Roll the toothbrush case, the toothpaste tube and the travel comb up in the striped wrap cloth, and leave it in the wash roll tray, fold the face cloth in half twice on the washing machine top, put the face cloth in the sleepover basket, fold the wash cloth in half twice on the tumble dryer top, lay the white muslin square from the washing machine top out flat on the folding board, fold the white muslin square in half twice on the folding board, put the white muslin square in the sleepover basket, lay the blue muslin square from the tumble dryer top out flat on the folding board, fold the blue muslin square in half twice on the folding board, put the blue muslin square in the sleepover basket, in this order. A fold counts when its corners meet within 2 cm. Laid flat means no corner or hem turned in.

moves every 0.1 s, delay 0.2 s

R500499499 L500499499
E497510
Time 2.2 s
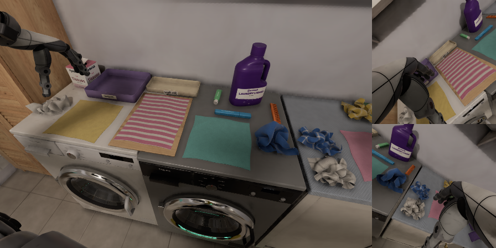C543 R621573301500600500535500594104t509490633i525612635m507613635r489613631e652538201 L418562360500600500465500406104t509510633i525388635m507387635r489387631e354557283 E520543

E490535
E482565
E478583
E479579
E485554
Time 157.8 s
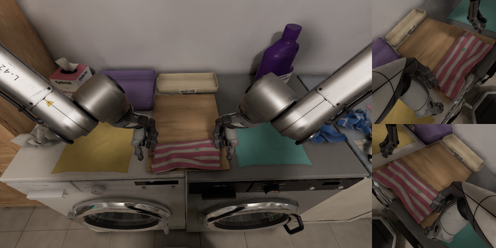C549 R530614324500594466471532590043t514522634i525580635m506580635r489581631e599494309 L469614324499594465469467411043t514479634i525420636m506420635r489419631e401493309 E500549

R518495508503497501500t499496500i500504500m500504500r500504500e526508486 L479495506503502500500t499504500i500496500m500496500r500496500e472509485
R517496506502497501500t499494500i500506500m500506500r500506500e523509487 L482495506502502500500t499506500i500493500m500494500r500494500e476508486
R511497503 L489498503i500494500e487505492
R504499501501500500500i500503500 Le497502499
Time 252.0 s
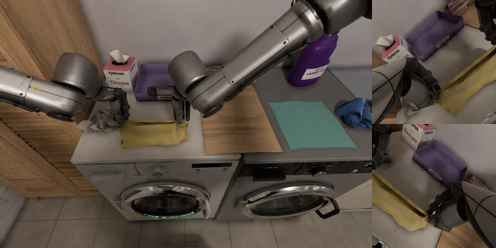C549 R495611353501598480490520598000t518547633i526560636m506558635r489553631e573508326 L446612353500598480489480403000t518453632i525439635m506442635r489444631e376510299 E500549

R501507513496500501500t501516493 L500506514496500500500t501488495
R502507512496500500500t501516493 L501506513496500501500t501488495e508508512
R502508512496500500500t501516493 L501507513496499501500t501488495
R501509513496500500500t501516493 L501509512496500500500t501488495
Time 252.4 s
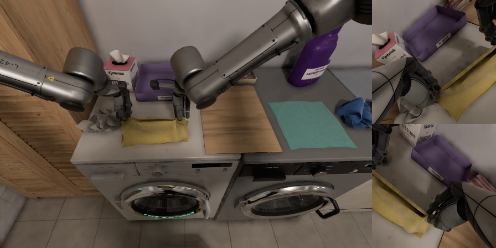C549 R495614359500596474490526596000t518547633i526560636m506558635r489553631e571510327 L446615359501597474489474404000t518453632i525439635m506442635r489444631e380510303 E500549

R500509513496500500500t501516493 L501509513496500500500t501488495
R501509513496500500500t501516493 L501509513496500500500t501488495
R501509513496500500500t501516493 L501509513496500500500t501488495
R501509512496500500500t501516493 L501509512495500500500t501488495
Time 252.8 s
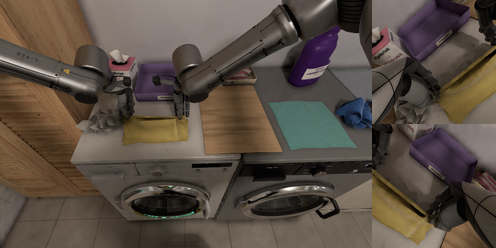C549 R495619364500594467490533594000t518547633i526560636m506558635r489553631e569514328 L446619364501595467489468406000t518453632i525439635m506442635r489444631e384513308 E500549

R501509511496500500500t501516493 L501509512495500501500t501488495
R501509512496500500500t501516493 L501509512496500501500t501488495
R501509512496501500500t501516493e492514504 L501509512496500500500t501488495
R501509512496500500500t501516493e491515504 L501509512496500500500t501488495
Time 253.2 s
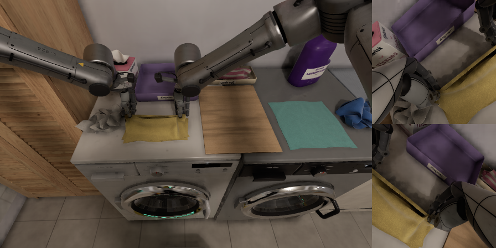C549 R495623369500592461490539592000t518547633i526560636m506558635r489553631e567518330 L446623370500592460489460409000t518453632i525439635m506442635r489444631e390515313 E500549

R501508512496500500500t501516493e493517504 L500509512496500500500t501488495
R501509512496500500500t501516493e492519504 L501508512496500501500t501488495
R501508512497500500500t501516493e491518504 L501507513497500501500t501488495
R501507512498500500500t501516493 L501508512t501488495
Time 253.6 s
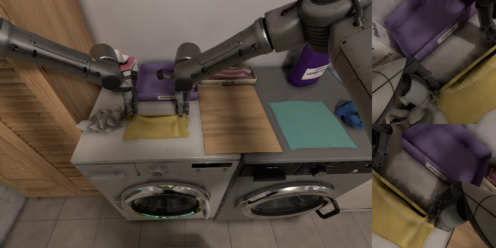C549 R495627375500589455490545589000t518547633i526560636m506558635r489553631e564524331 L446627375501589454489454412000t518453632i525439635m506442635r489444631e395519318 E500549

R501504507t501516493 L500504508500500500500t501488495
R501501502t501516493 L500501502500500500500t501488495
Rt501516493 Lt501488495
Rt501516493 Lt501488495
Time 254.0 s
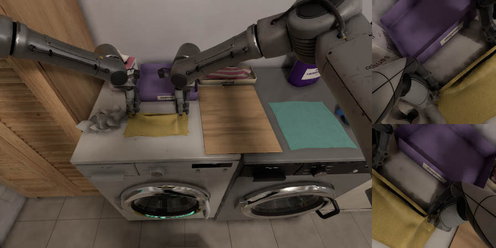C549 R495630379500588452490548587000t518547633i526560636m506558635r489553631e561530332 L446630379500588452489452413000t518453632i525439635m506442635r489444631e398523321 E500549

Rt501516493 Lt501488495
Rt501516493 L501499499501500500500t501488495
R502500500504500500500t501516493 L501499500504500501500t501488495
R501500500507500500500t501516493 L500499500507500501500t501488495
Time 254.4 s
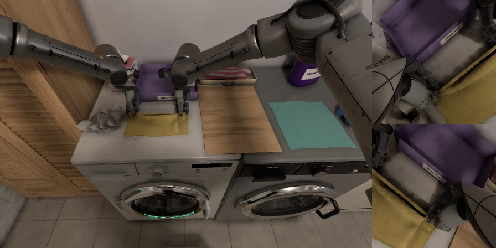C549 R495630379500588452490548587000t518547633i526560636m506558635r489553631e561530333 L446630379500588452489452413000t518453632i525439635m506442635r489444631e398523321 E500549

R502500499509501500500t501516493 L500499499509500500500t501488495e498496498
R501500499510501500500t501516493 L501499499510500500500t501488495
R501500499510500500500t501516493 L501499499510500500500t501488495
R501501499509500500500t501516493e499496499 L501500499509500500500t501488495
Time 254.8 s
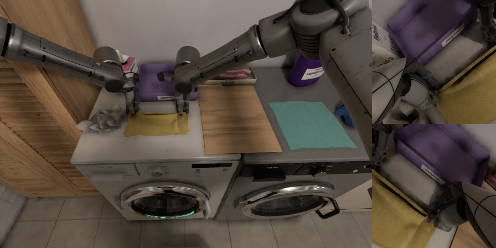C549 R495630380500592461491538592000t518547633i526560636m506558635r489553631e562528332 L446631380500592461490461408000t518453632i525439635m506442635r489444631e397522320 E500549

R501501499506500501500t501516493 Lt501488495
Rt501516493 L501500499502500499500t501488495e502500501
Rt501516493 Lt501488495e503500502
Rt501516493 Lt501488495
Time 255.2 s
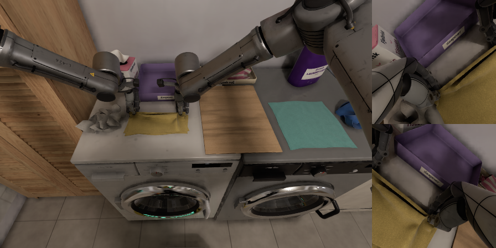C549 R495631381500596472491528595000t518547633i526560636m506558635r489553631e562525332 L446631381500595470490470405000t518453632i525439635m506442635r489444631e394522318 E500549

Rt501516493 Lt501488495
Rt501515493 Lt501488495
R501498499t501511495i497490496m500496498r500502500 Lt500492497i499508497m500503499r500499500
R501498500t500502499i498495498m500499499r500505500 L501499500t499501500i499503499m500499500r500495500
R502499501499500500500t499493501i499502499m501504500r500508500 Lt498508502i500499500m500496500r500493500
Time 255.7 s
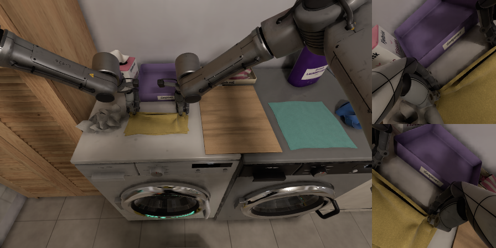C549 R495631380500596471491528595000t518547633i526560636m506558635r489553631e563525332 L446631381500596471489471405000t518453632i525439635m506442635r489444631e394521318 E500549

R502499501t499494502i499501500m501503501 L501500500t498508502i500498500m500496500
R501499501t498490502i500504500m500506501r500507500 L501500500t498510502i500495500m500495500r500495500
R500499501t499496500i500502500m500503500r500503500 L501499500t499504501i500497501m500498501
R501499501t499495500i500505500m500505500r500505500 L501499500t499504500i500496500m500496500r500496500
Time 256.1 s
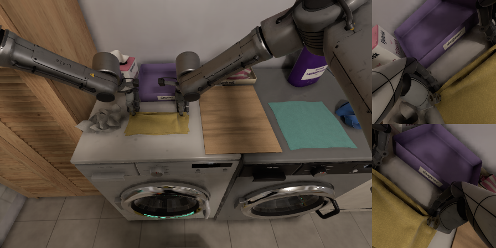C549 R495631381500596470491529595004t517541634i525561635m507561635r489561631e562525332 L446631381500596471489471405006t517460634i525438635m506438635r489438631e394521318 E500549

R501499501500499500500t500500499i500501500m500501500r500501500 L502499501t500501500i500499500m500498500r500498500
R501499501t500497500i500503500m500503500r500504500 L502499501t499504500i500496500m500496500r500496500
R501499501t499497500i500503500m500503500r500504500 L501499501500500501500
hold
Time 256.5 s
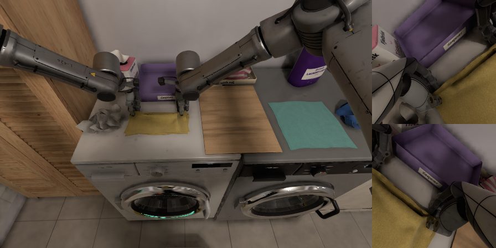C549 R495631382500595470490530595013t516536634i525565635m507565635r489565631e562526332 L446631382500596471489471405014t516465634i525434635m506434635r489434631e395522319 E500549

hold
Rt500499500i500501500
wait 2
L501499498503500500500
L501499498506500500500
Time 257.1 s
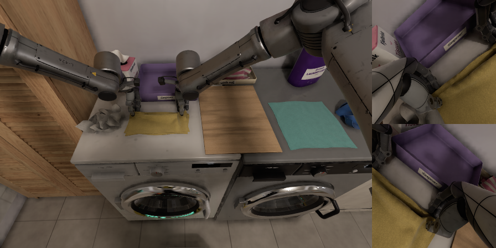C549 R495631383500595470490530595019t516533634i525568635m507568636r489569631e562526332 L446631383500596470490471405020t516468634i525431635m506431635r489431631e396522319 E500549

L500500497508500500500
L500500498508500500500
L501499499506500499500
L502499501504500499500
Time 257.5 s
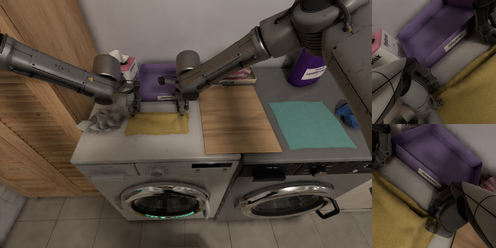C549 R495631383500595470490530595020t516533634i525569635m507568636r489569631e562526332 L446631383499597477490478403020t516468634i525431635m506431635r489431631e392524317 E500549

L501500502
L501500503501500500500
L501499503
L500499503501500500500e506500504
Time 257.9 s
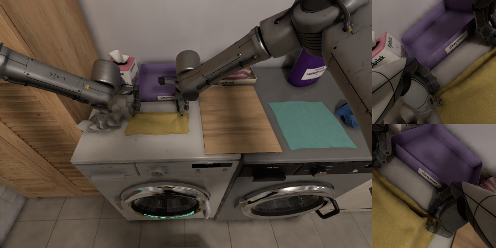C549 R495631383500595470490530595020t516533634i525569635m507568636r489569631e562526332 L446632384500599484490484402020t516468634i525431635m506431635r489431631e389526316 E500549

L500499503
L501499503
L501499502
hold
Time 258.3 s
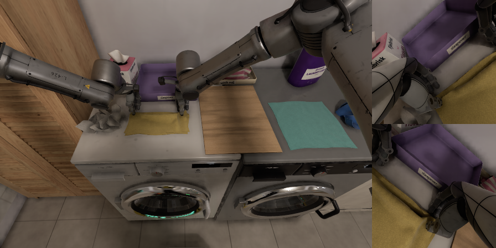C549 R495631383500595470490530595020t516533634i525569635m507568636r489569631e562526332 L446632386500599485489485402020t516468634i525431635m506431635r489431631e390526317 E500549

hold
R501491498t500498500i500501500m500502500r500501500 L501490498
R501483498i500502500r500502500 L500481496t500501500i500499500m501497500r500499500
R500480497501497500500t499495500i500505500m500505500r500505500 L499478493501502500500
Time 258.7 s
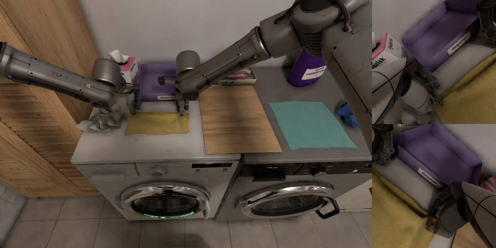C549 R495631383500595470490530595020t516533634i525569635m507568635r489569631e562526332 L446632386500599485490485402020t516468634i525431635m506432635r489431631e390526317 E500549

R498483494503493500500t500499500i500502500m500501500r500502500e501489497 L498480491502503500500m500498500r500499500
R495485492504489501500t499496500i500504500m500504500r500504500e503490497 L496481491502504500500t500503500i500497500m500498500r500497500
R493486491505487501500t500499500i500501500m500501500r500501500e504493498 L494482490502505500500t500501500i500499500m500499500r500498500
R492487491506486501500t499495500i500504500m500505500r500504500e506494498 L494482489503506500500t499504500i500496500m500497500r500496500
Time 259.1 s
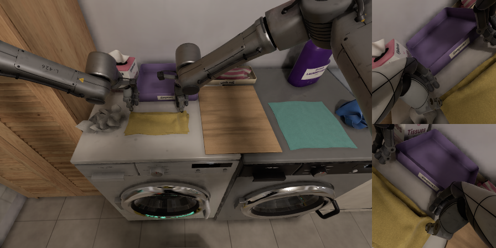C549 R495624382502596472485528595027t515529634i525572635m507572636r489573631e563521331 L445624384500599486487487402022t515468634i525430635m507430635r489430631e387521314 E500549

R493488490506485502500t500499500i500501500m500501500r500501500e507495498 L494482488503506500500t500501500i500499500m500499500r500499500
R493488489506485502500t499496500i500504500m500504500r500504500 L494482488502506500500t499504500i500496500m500496500r500496500
R493488489506485502500t500499500i500501500m500501500r500501500 L494482489502506500500t500501500i500499500m500499500r500499500
R493488490506485502500t499496500i500504500m500504500r500504500 L495482489503506500500t499504500i500496500m500496500r500496500
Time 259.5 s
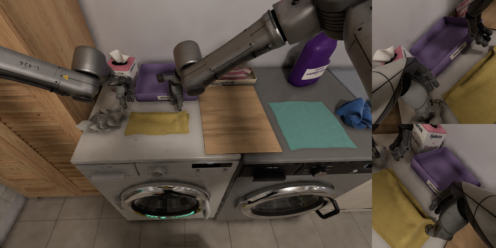C549 R491619379505598481466519592034t515526634i525575635m507576636r489576631e566517329 L443617380499600491479491403028t515472634i525427635m507427635r489426631e382517308 E500549

R493490491505485501500t499496500i500504500m500504500r500504500 L495484488503507500500t500501500i500499500m500499500r500499500
R493494493503484502500 L493487486502508500500t499504500i500496500m500496500r500496500
R493498495502484502500 L491492483501509499500t500501500i500499500m500499500r500499500
R493500495501484502500t500499500e495498500 L490495482500510499500t499504500i500497500m500497500r500497500
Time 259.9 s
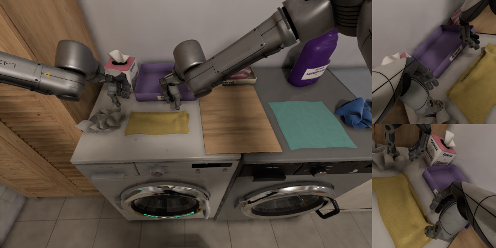C549 R488614375506599491446511583041t514523634i525579635m507579636r489580631e570515328 L440609376498600495470495405034t514474634i525424636m507424635r489423631e376513301 E500549

R492500495500484502500 L490496481500510499500t500501500i500499500m500499500r500499500e487500484
R492499495501484502500 L491496481500510500500t500503500i500497500m500497500r500498500e485504483
R492500495501484502500 L491496481500510500500t500501500i500499500m500499500e486504483
R492501495500484502500 L491496481500510500500t500502500i500498500m500498500r500498500
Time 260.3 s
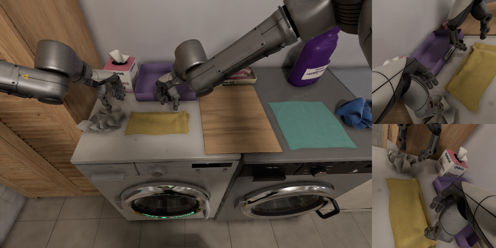C549 R484614374506600495427508568044t514521634i525581635m507581636r489582631e569514328 L436607369499600497457497410040t514477634i525421636m507421635r489420631e370512293 E500549

R492500495500484502500e480490498 L491496481501510499500r500499500e491498483
R492499495501484502500e482494498 L490496481500510499500t500502500r500498500e490500483
R492499495502484502500e490503502 L490496481500510500500r500499500e490501483
R492500495502484501500 L491496481500510500500t500502500i500499500m500499500r500499500e491501484
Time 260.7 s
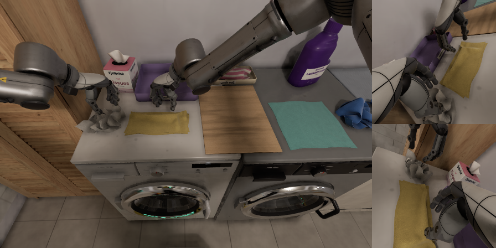C549 R480614373504600496413505549044t514521634i525581635m507581636r489582631e563511328 L431606362499600498444498417044t514479634i525419636m507419635r489419631e364513284 E500549

R493501494501484501500 L491496482500510500500t500501500e492500484
R493501494500484502500 L492496482500510500500t500501500i500498500m500498500r500499500
R493500495501484502500 L492495482500510500500i500499500
R493500495501483501500 L490494481500510500500t500501500i500499500r500498500
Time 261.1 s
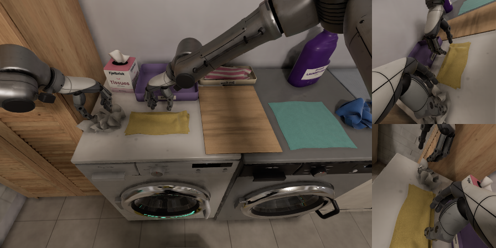C549 R476615371502600499404502527044t514521634i525581635m507581636r489582631e565516330 L427604355499600499432499426046t513481634i525418636m507418635r489418631e359514276 E500549

R493499495501484501500 L491495481500509500500
R496499496500490502500 L495497488500506500500r500499500
R499499498 L499499495
hold
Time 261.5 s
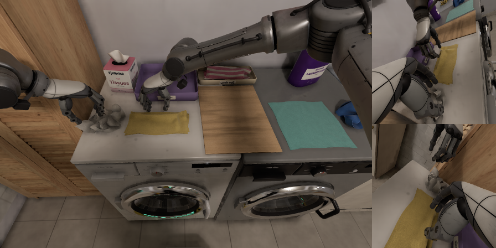C549 R472615370500600500400500503044t514521634i525581635m507581636r489582631e569530332 L422603347500600500423500437048t513481634i525417636m507417635r489416631e356512267 E500549

hold
L501499499500500500500
hold
hold
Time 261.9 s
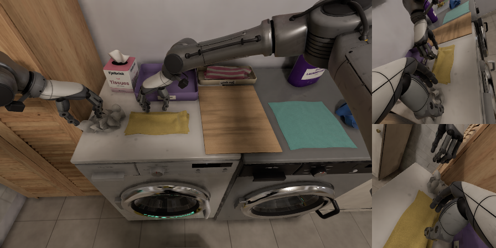C549 R472615369499600500400499500044t514521634i525581635m507581636r489582631e569532332 L422603346500600500421500438049t513481634i525417636m507417635r489416631e356512267 E500549

R500499498
hold
hold
R501499499
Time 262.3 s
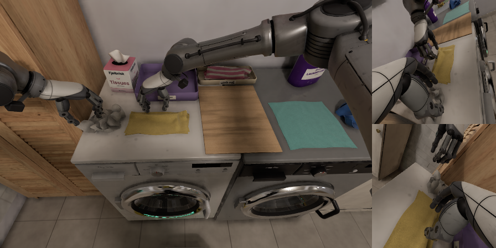C549 R472615369499600500400499500044t514521634i525581635m507581636r489582631e569532333 L422603346500600500421500438049t513481634i525417636m507417635r489416631e356512267 E500549

hold
R501505499
R501516499e493509502
R502524500500500499500e493515502
R501526501e493519502
R501521499
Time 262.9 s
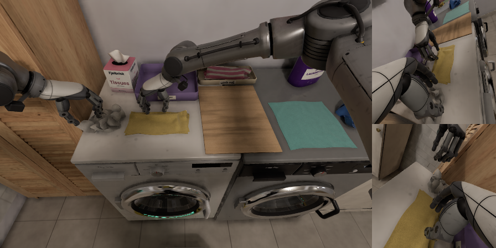C549 R472618369499600500400499500044t514521634i525581635m507581636r489582631e568533333 L422603346500600500421500438049t513481634i525417636m507417635r489416631e356512267 E500549

R501510498
R501501499
hold
hold
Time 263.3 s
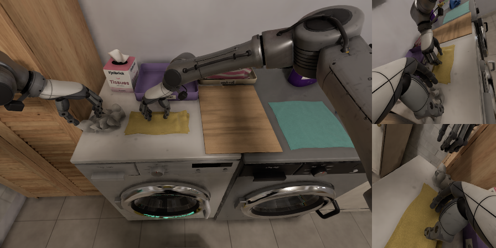C549 R472626370500600500400500500044t514521634i525581635m507581636r489582631e567538333 L422602346500600500421500438049t513481634i525417636m507417635r489416631e356512266 E500549

R501504499
R502508499501500501500
R502510498
R502510498
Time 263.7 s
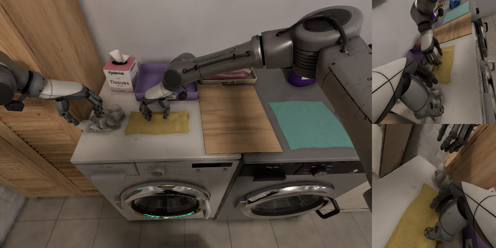C549 R472627370500600500400500500044t514521634i525581635m507581636r489582631e567539334 L422602346500600500421500438049t513481634i525417636m507417635r489416631e356512267 E500549

hold
R501501499
hold
hold
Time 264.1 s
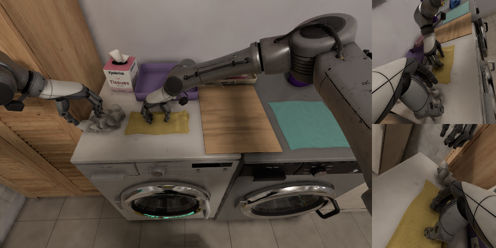C549 R472631370499600501400499500044t514521634i525581635m507581636r489582631e567542334 L422602346500600500421500438049t513481634i525417636m507417635r489416631e356512267 E500549

hold
R501501499
R501504499
R500505498
R500504498
R501505498
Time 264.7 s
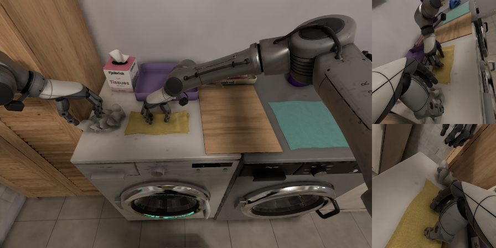C549 R472632370499600501400499500044t514521634i525581635m507581636r489582631e567542334 L422602346500600500421500438049t513481634i525417636m507417635r489416631e356512267 E500549

R501504498 L501499499
hold
hold
R502503498m500501500
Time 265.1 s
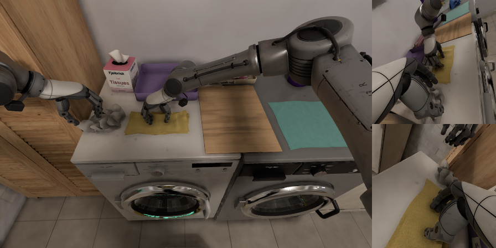C549 R472632370499600501400499500045t513520634i525581635m507580635r489582631e566543334 L422602346500600500421500438049t513481634i525417636m507417635r489416631e356512267 E500549

Rt500501500i500501501
Rt500501500m499502500
hold
Rt500501500
Ri500502500m500499500
Rt500502500i500499500r500498500
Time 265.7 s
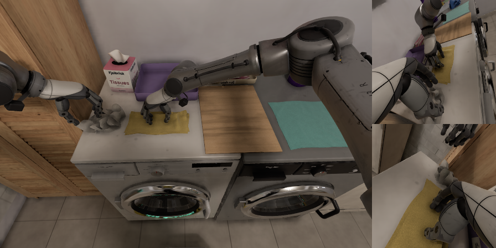C549 R472632370499600501400499500045t514520634i525581636m506582635r489582631e566543334 L422602346500600500421500438049t513481634i525417636m507417635r489416631e356512267 E500549

R502503498t500503500i500498500m501500500r500496500
R503503498t501509499i500494499m501499500r500494500
R504503498t501516497i499490498m500496499
R504503498t502520496i499488498m500494499r500497500
R504502499t501516496i499490498m500494499r500497500
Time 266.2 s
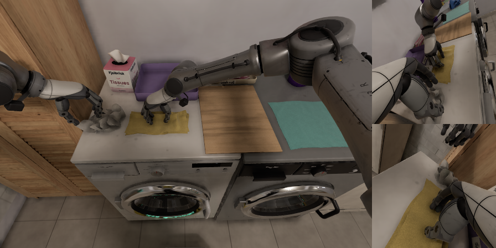C549 R472632370499600501400499500039t514525634i525577635m507581635r489577631e567543334 L422602346500600500421500438049t513481634i525417636m507417635r489416631e356512267 E500549

R504502499t500510498i500492499m500495500r500496500
R504502498t499506499i500494499m500495500r500495500
R504502498t499505499i500495499m500495500r500495500
R505502499t499505499i500496500m500496500r500495500
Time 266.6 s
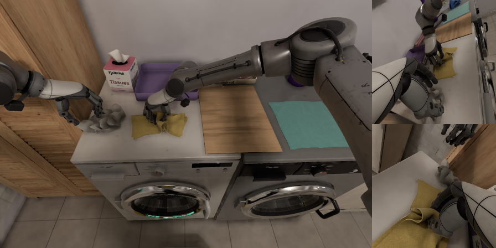C549 R473633370499600501400499500010t518543630i524565633m506573634r489572631e568543334 L422602346500600500421500438049t513481634i525417636m507417635r489416631e356512267 E500549

R505503499t499504499i500496500m500496500r500496500
R505503499t499505498i500496499m500497500r500496500
R505503498t499505498i499495499m500497500r500497500
R505503498t499506498
